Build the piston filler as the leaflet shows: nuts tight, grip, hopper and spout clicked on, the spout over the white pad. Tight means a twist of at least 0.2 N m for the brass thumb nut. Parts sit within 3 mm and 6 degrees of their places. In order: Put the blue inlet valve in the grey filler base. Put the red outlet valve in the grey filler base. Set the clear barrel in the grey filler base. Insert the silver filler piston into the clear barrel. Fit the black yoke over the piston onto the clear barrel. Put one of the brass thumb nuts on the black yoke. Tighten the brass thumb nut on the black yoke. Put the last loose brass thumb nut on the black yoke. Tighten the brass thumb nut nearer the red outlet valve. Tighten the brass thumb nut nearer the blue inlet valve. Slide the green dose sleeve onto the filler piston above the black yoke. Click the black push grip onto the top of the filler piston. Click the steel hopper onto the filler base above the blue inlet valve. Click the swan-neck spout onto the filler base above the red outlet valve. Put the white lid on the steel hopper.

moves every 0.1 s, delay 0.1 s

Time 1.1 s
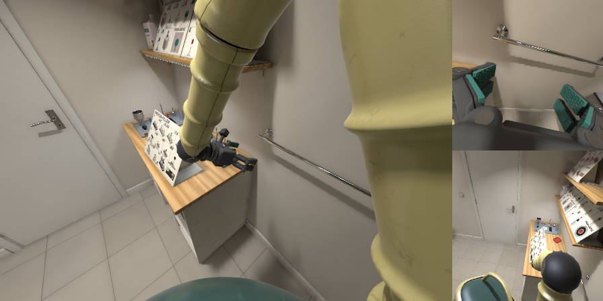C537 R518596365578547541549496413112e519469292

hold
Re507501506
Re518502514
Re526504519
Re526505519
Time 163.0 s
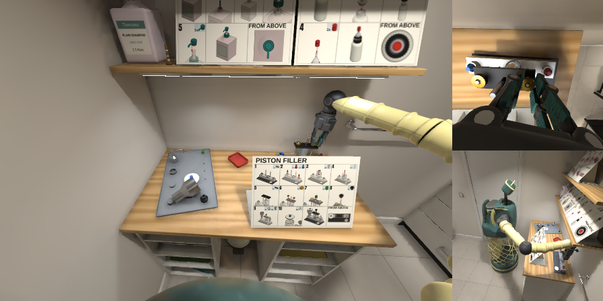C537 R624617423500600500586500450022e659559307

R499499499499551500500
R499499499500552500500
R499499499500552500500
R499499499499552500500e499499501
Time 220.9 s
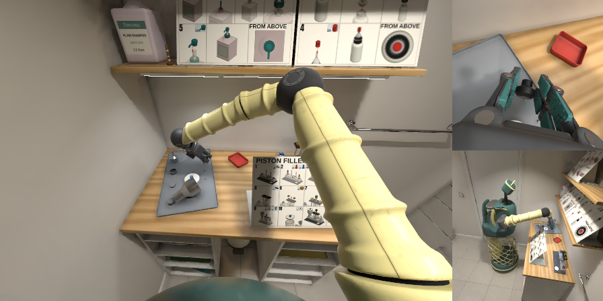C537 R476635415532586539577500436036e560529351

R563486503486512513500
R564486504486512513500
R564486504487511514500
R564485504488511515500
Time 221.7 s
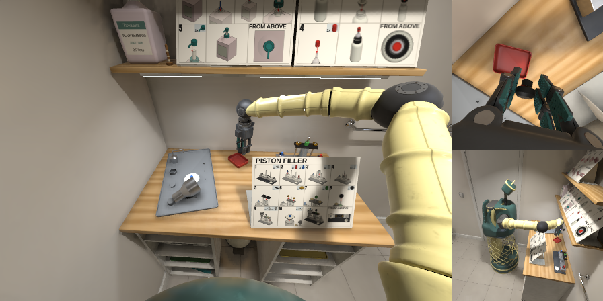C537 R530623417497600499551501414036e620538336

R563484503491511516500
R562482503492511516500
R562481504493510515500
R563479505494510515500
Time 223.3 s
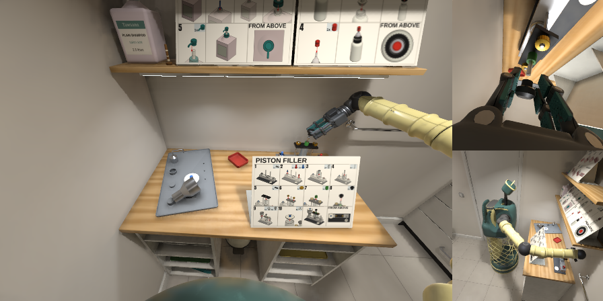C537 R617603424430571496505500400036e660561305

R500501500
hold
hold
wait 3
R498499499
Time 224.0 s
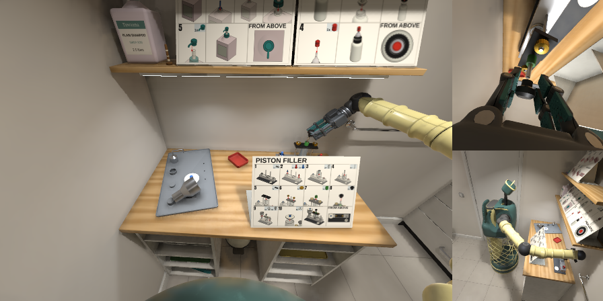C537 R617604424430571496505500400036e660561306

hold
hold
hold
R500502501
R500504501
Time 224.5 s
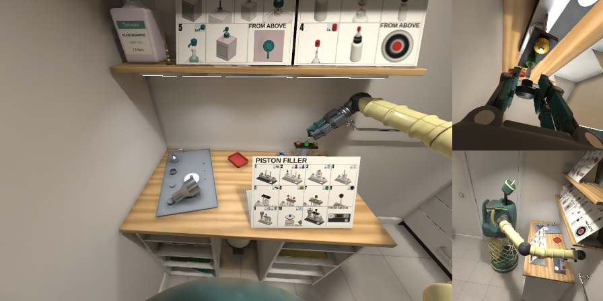C537 R617604424430571496505500400036e660561306

R499503501
hold
hold
hold
R499502499499500501500
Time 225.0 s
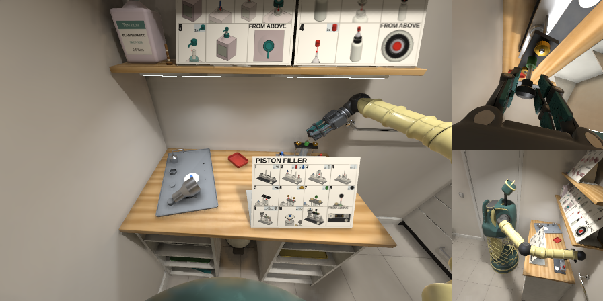C537 R617605424430571496505500400036e660561306

R499506499
R499508499
R499507499
R499507500
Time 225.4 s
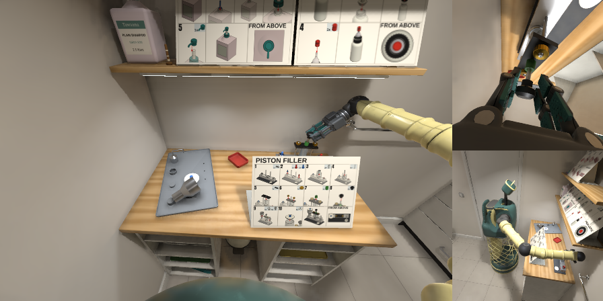C537 R617608424429570496505499400036e660562306

R499506500
R499505500
hold
hold
R499497500
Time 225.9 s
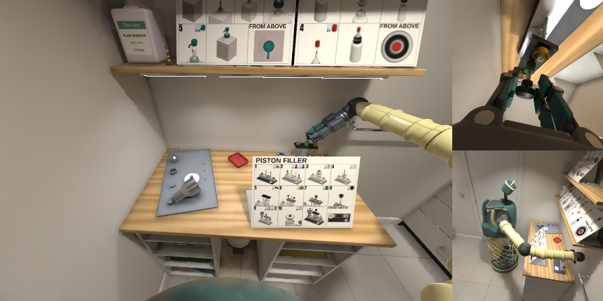C537 R617609424429570496505499400036e660563307

R499488500
R499480500
R499479499
R498487499
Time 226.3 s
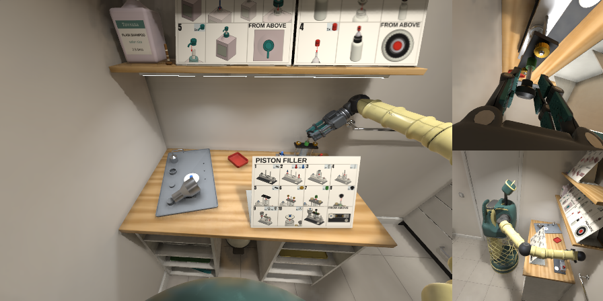C537 R617604424429570496505499400036e660560306

hold
hold
R500499499
hold
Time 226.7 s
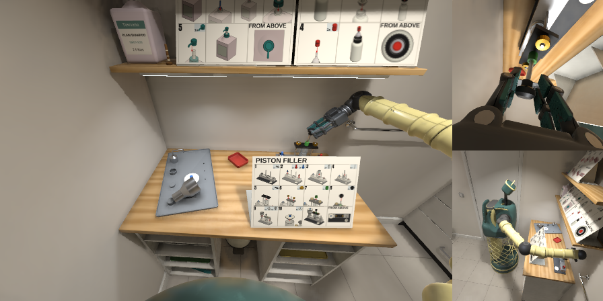C537 R617602424429570496505499400036e659560306

hold
hold
R499499499
hold
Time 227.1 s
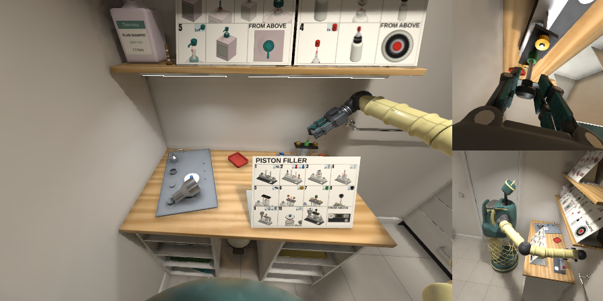C537 R617602424429570496505499400036e660560306

R499498499
hold
hold
hold
R499508499
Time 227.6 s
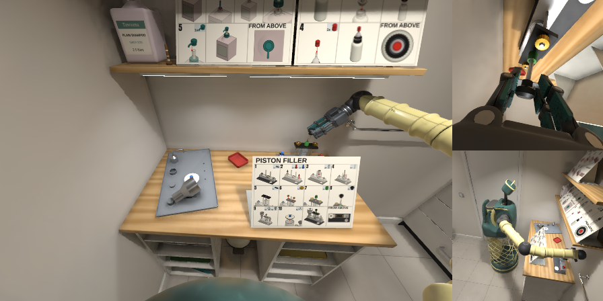C537 R617602424429570496505499400036e660560306

R499516499
R500517499
R500513499500500500514
R499506499
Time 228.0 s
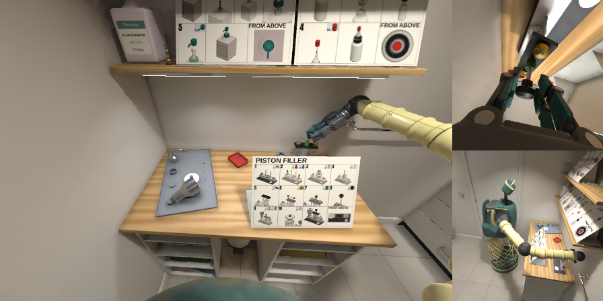C537 R617608424429570496505499400036e660562306

hold
hold
R499498500
R500488500
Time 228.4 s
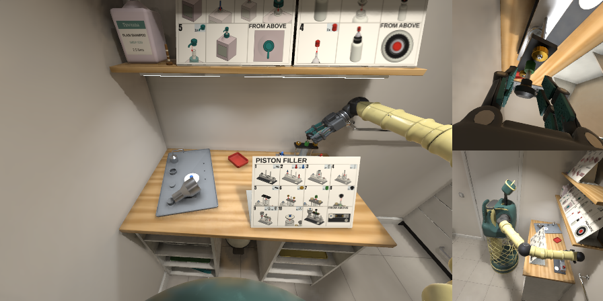C537 R617608424429570496505499400050e660562306

R499476500
R493472499
R485476498500499499505
R474484496500498499500e498494503
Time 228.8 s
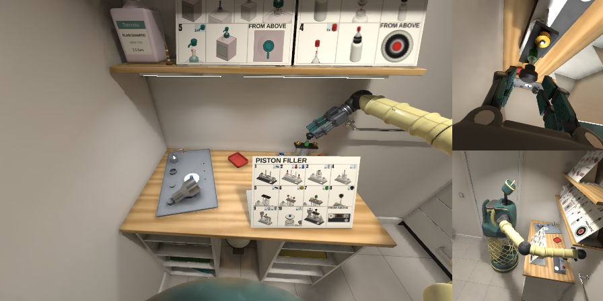C537 R615598424429571496505499400055e660558306

R463492494500496499508e498497502
R450499489500495498500e498497502
R442504483500495497508
R439508479500495497500
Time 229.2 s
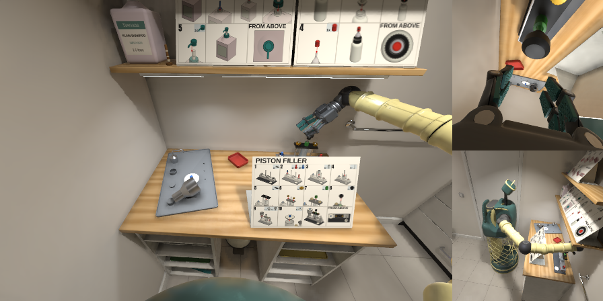C537 R595598419432573491512499401072e659556306

R439510478501494496507
R437512478501494496500
R436512479501494496507
R436511478501494496500e488496514
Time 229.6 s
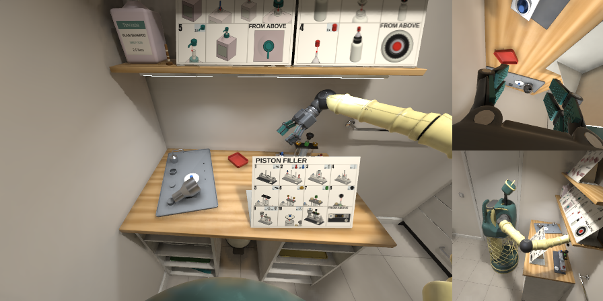C537 R568603410438577487520499402086e656553309

R438511477501494496506
R441512478501494495500
R441512479502494495507
R440513479502494495500
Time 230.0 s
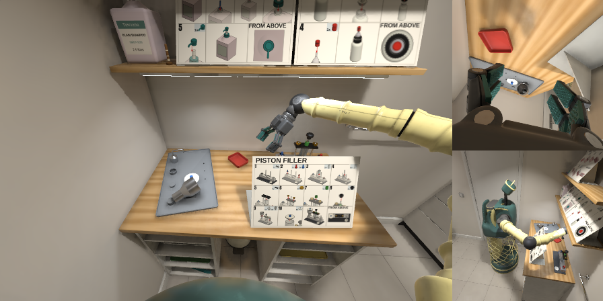C537 R542608400445582483529500404100e648550317

R440514478502493495506e473493525
R439513478502493496500
R438513478502494496500
R439512477502495495500
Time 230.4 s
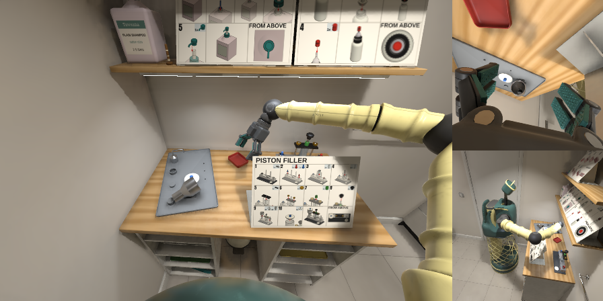C537 R515614391453586480538500408106e635545328

R439511477502494495500
R440510478503494495500e457490526
R441511478503494496500e453491526
R441512477503494496500e449489524
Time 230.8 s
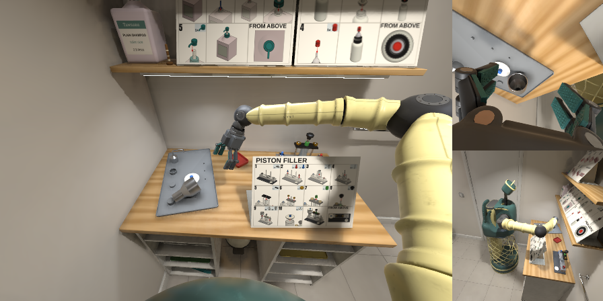C537 R489619381462590480547500412106e616540340

R441512476503494496500e446489522
R444512477503494496500e447491519
R450510480502495496500e450493516
R465509487502497498500
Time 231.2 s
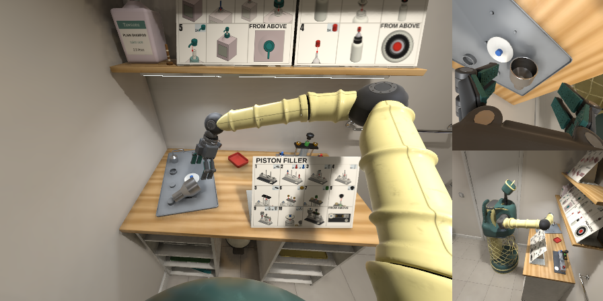C537 R465624371470593480554499416106e593536348

R480508493
R491505497501499500500
R497502499
hold
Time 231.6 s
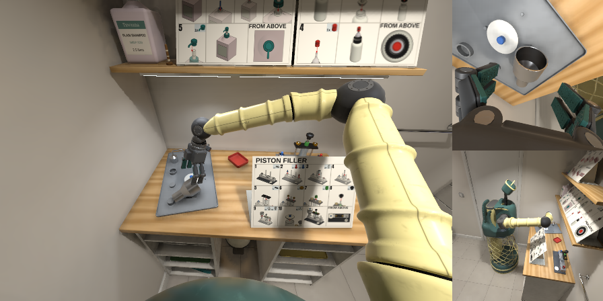C537 R459627369471594481556500417106e586536350

hold
R500500500
hold
R500500500
hold
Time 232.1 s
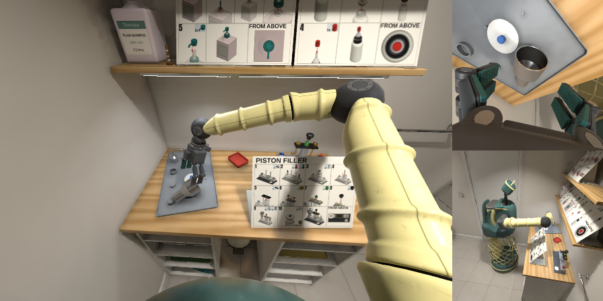C537 R459627369471594481556500417106e586536350

R501500501
R501501501
hold
R500500500
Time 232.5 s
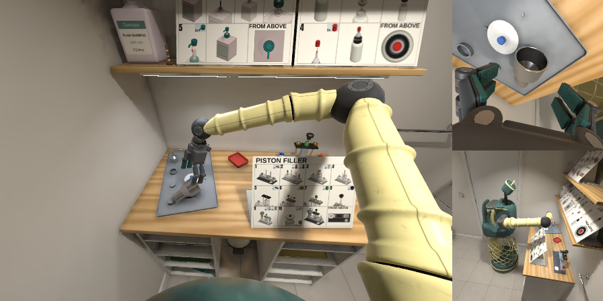C537 R460627369471594481556500417106e587536350

hold
R499500500
R499505500500501500500
R499514501
R500524502500502500500
R500531502
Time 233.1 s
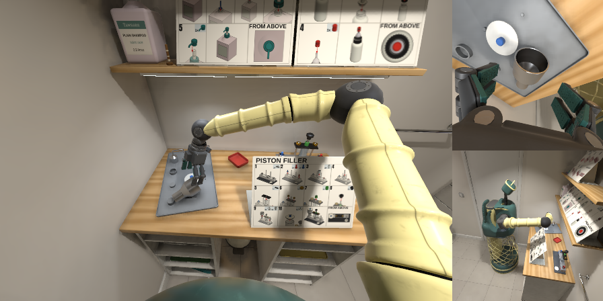C537 R459631370471594481555500416106e586538351

R500533501
R500530500
R501523499
R500516499
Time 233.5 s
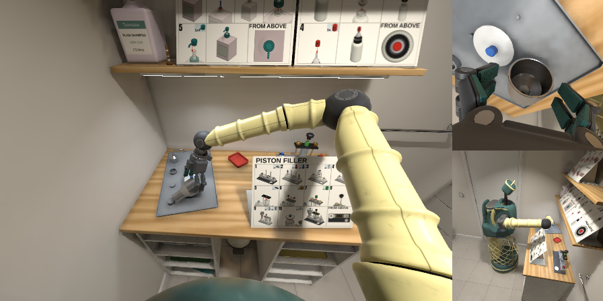C537 R459645370471594481554500416106e584545353

R500508500
R500503500
hold
R499500499500500500481
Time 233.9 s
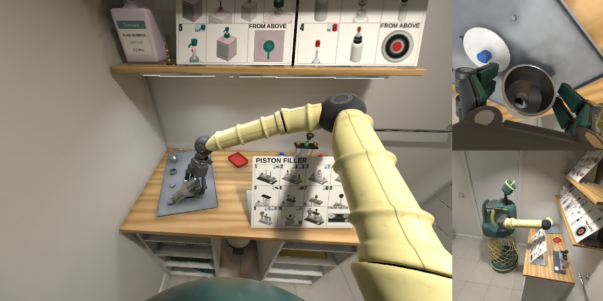C537 R460648370471594481554500416106e583546354

hold
hold
hold
R500499500500500500482
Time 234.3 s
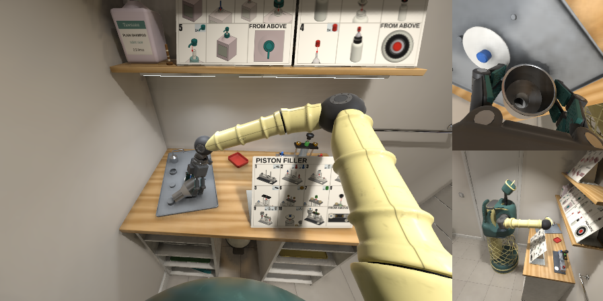C537 R459648370471594481554500416087e583546354

hold
R500500500
hold
R500498500
R500491500
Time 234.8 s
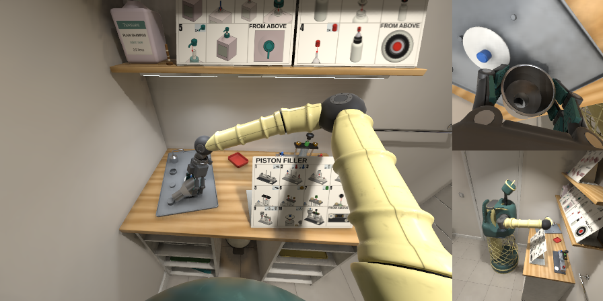C537 R459648370471594481554500416078e583546354

R499482500
R499479500
R500481500
R500489500
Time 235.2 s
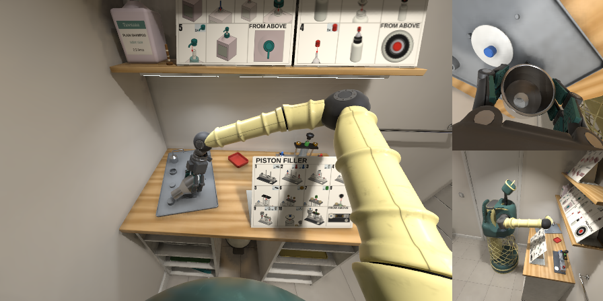C537 R459641370471594482554500416078e584541352

hold
hold
R509495504501500498500
R521491509503500495500
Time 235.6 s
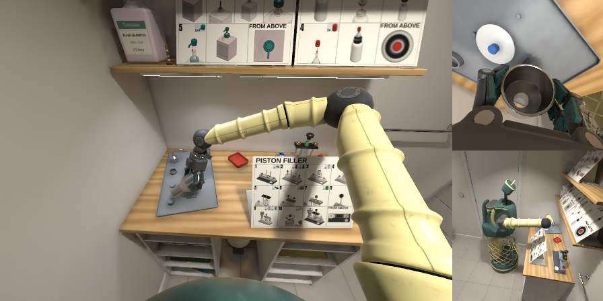C537 R460639370471594482554500416078e585540352

R534488515505500492500
R544487520507499489500e513475487
R551486523509499487500e514472485
R556486523509499485500e513470483
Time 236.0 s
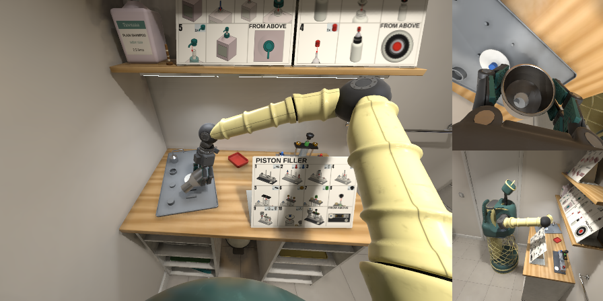C537 R476634378484598490554500416078e591530346

R557484523509499485500e511470482
R556483525509499485500e510472482
R556484527510499485500e509474483
R557486527510499485500e507477485
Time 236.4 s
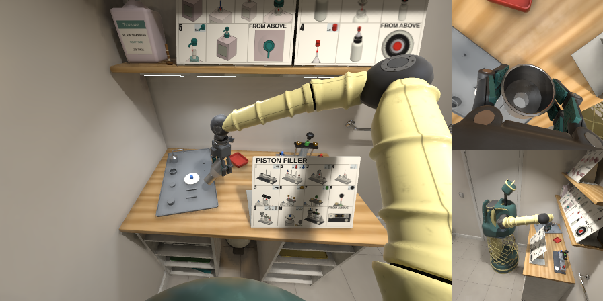C537 R500628388505600503556500417078e596518339

R558487526510499485500e508479485
R559485526510499485500
R556485526510499485500
R556484527510499485500
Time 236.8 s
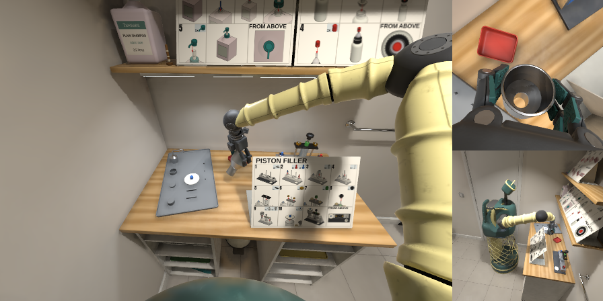C537 R525622400525595518557501418078e601510332

R556484527510499485500
R558482527510499485500
R556483525510499485500
R554483525510499485500
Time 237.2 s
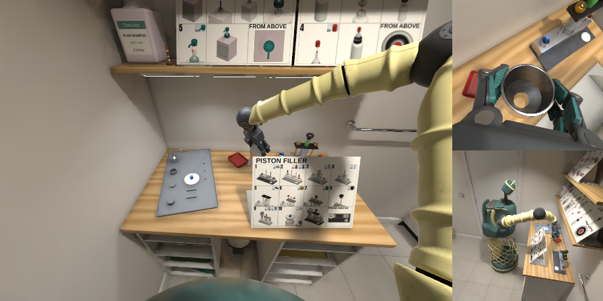C537 R546616410542586530558500419078e603505328

R554484526511499485500
R553486527510499486500
R550491524509499487500
R544496520508499489500
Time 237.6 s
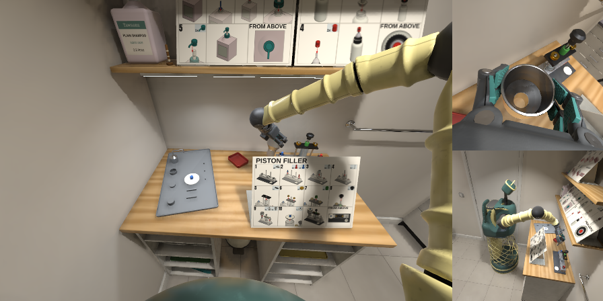C537 R573610423559568543559500420078e605502324

R529500512506500492500
R517503507504500495500
R508503504
R504501502
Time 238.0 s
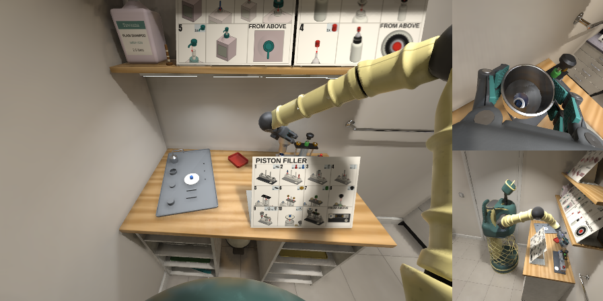C537 R584610427565559548560500420078e606503324

hold
R500500499501500499500
hold
R499499500500500500500
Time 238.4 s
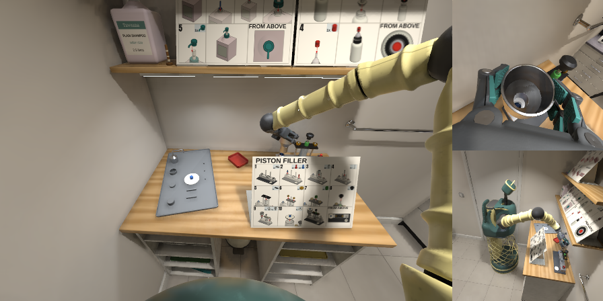C537 R585611428565558549560500420078e605503325

hold
hold
R499505499
R498511499
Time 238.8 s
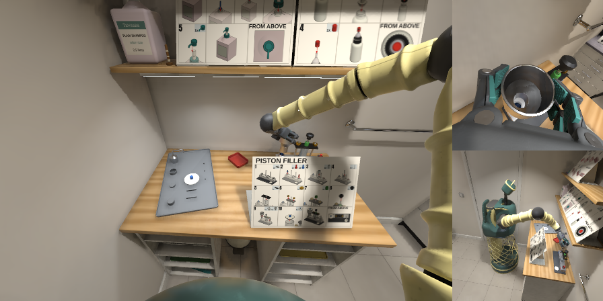C537 R585611428565558549560500420078e606504325

R498512499
R499509499
R499504499
hold
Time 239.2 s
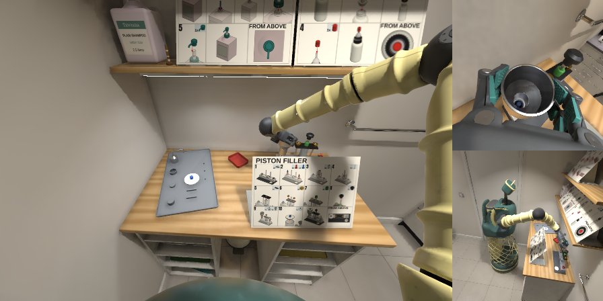C537 R585615427565558549560500420078e605505326

hold
hold
R499500500
R498500500
R498502500
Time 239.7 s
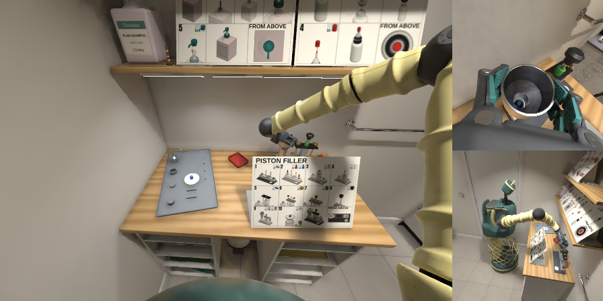C537 R584616427565558549560500420078e605506327

R499504500
R500507500
R500508500
R499509500
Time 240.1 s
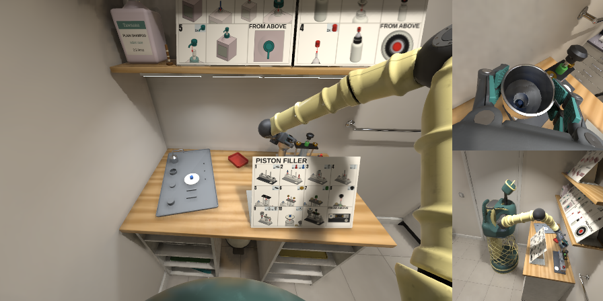C537 R584618428565558549560500420078e604507328

R499509500
R499508500
R499507500
hold
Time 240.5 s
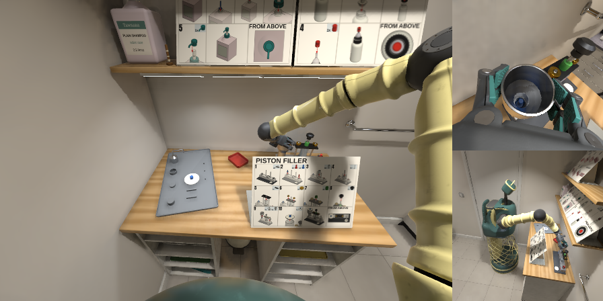C537 R584621428565558549560500420078e604509330

hold
R499502501
R499498501
hold
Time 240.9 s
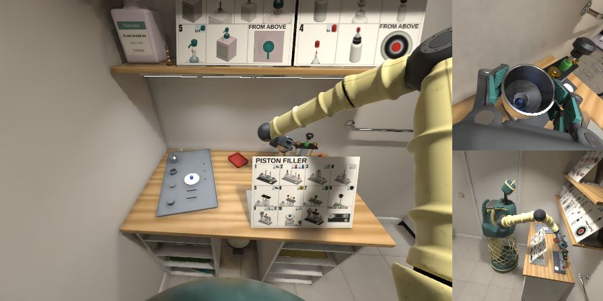C537 R584621428565558549560500420078e604509330

R499497501
hold
hold
R499498501
R500500501500500500514
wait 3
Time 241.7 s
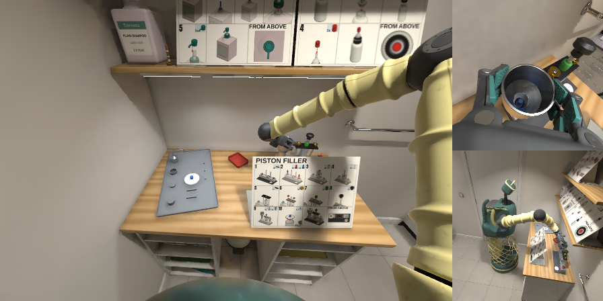C537 R584622428565558549560500420078e604509330

hold
hold
hold
R499499499
R499497499
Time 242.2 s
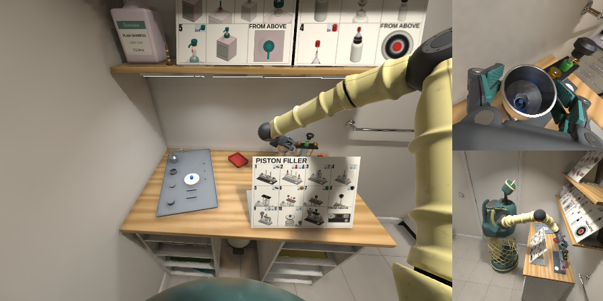C537 R584622428565558549560500420092e604509329

R499488499
R499477499
R499468499
R499465499
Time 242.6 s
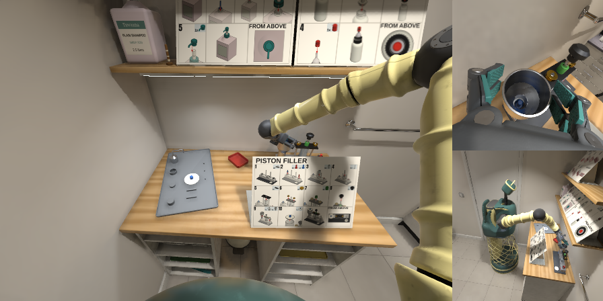C537 R584615427565558549560500420092e605504326

R494472500500498501500
R487484501499494501500
R474494501498489502500
R462502500496484504490
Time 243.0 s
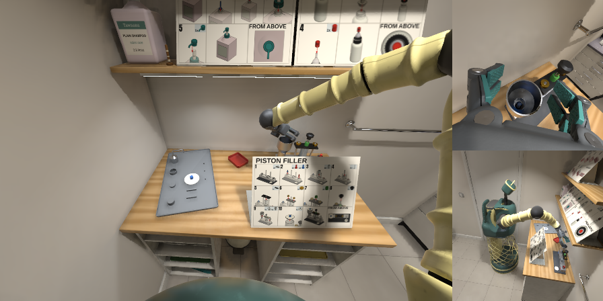C537 R580605428561559552565500424092e606500322

R451508499495478505500
R443511500494474505484
R437513500492471505500
R436513501491470505493
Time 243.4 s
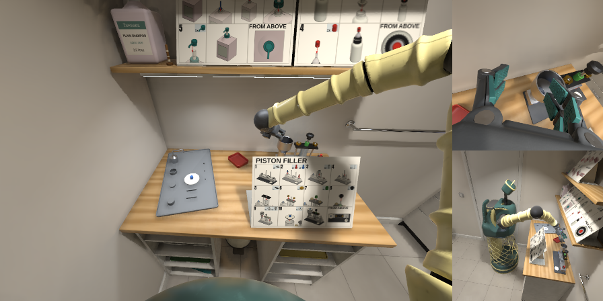C537 R558608428538568563586499450075e607501322

R436512500491470504500
R436512499491471503494
R435513499491470502500
R435514500491470501495
